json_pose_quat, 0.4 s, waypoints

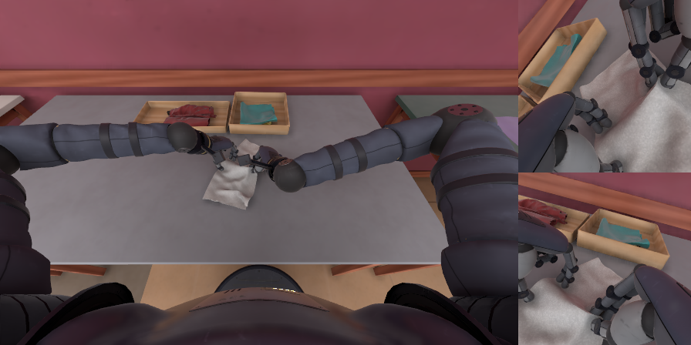R 478 17 42, 19 42 -89, 98 -10 16, 0, tips 16 35 125, 24 50 125, 6 50 125, -10 43 56, -22 42 51. L 518 117 17, 1 -1 -100, -82 58 -1, 43, tips 15 -18 124, 24 -76 125, 6 -76 125, -10 -40 66, -21 -39 60. Base. Head 0 54. Camera 123 0 505, 58 0 -81, 0 -100 0
{"right": {"position": [0.478, 0.017, 0.042], "rotation": [0.092, -0.711, -0.663, -0.216], "gripper": 0.000, "thumb": [0.016, 0.035, 0.125], "index": [0.024, 0.050, 0.125], "middle": [0.006, 0.050, 0.125], "ring": [-0.010, 0.043, 0.056], "little": [-0.022, 0.042, 0.051]}, "left": {"position": [0.518, 0.117, 0.017], "rotation": [0.002, -0.459, 0.888, -0.004], "gripper": 0.043, "thumb": [0.015, -0.018, 0.124], "index": [0.024, -0.076, 0.125], "middle": [0.006, -0.076, 0.125], "ring": [-0.010, -0.040, 0.066], "little": [-0.021, -0.039, 0.060]}, "base": [0.000, 0.000, 0.000], "head": [0.001, 0.948]}

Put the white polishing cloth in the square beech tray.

{"right": {"position": [0.477, 0.017, 0.042], "thumb": [0.017, 0.057, 0.117], "index": [0.021, 0.040, 0.121], "middle": [0.005, 0.042, 0.121], "ring": [-0.011, 0.043, 0.056], "little": [-0.021, 0.041, 0.051]}, "left": {"position": [0.518, 0.117, 0.016], "gripper": 0.035, "thumb": [0.015, -0.023, 0.124], "index": [0.024, -0.071, 0.125], "middle": [0.006, -0.072, 0.125], "ring": [-0.011, -0.040, 0.066], "little": [-0.020, -0.039, 0.060]}}
